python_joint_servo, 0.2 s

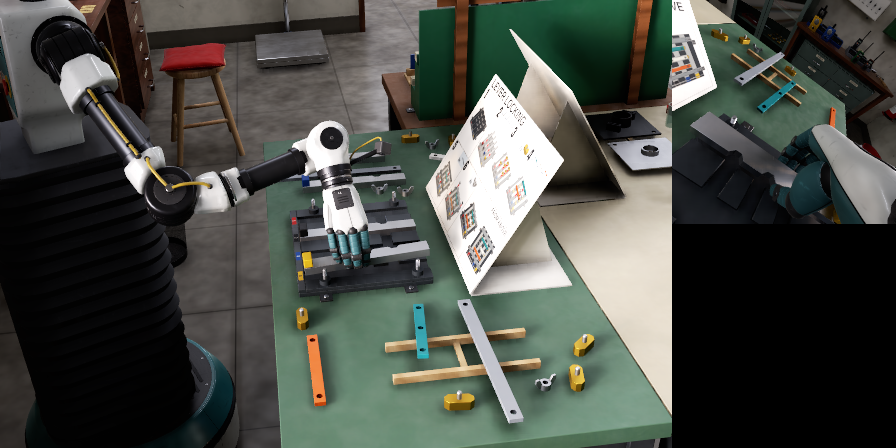R joints 15 46 85 6 -102 101, 393 -623 48, 10 -5 -99, -33 -94 1, 24, tips 14 29 124, 20 68 125, 4 68 125, -12 67 122, -28 64 109. Torso joints 327. Base. Camera -228 -1739 877, 39 77 -51, 87 -48 -5
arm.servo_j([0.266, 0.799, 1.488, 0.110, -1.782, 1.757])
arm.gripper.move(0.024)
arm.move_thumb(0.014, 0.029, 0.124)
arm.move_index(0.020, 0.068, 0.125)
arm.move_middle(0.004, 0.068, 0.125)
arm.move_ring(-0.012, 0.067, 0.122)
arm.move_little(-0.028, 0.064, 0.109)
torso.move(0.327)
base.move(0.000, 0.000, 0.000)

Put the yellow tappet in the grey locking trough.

arm.servo_j([0.261, 0.792, 1.487, 0.101, -1.773, 1.762])
arm.gripper.move(0.009)
arm.move_thumb(0.015, 0.068, 0.105)
arm.move_index(0.020, 0.043, 0.116)
arm.move_middle(0.004, 0.054, 0.120)
arm.move_ring(-0.012, 0.062, 0.120)
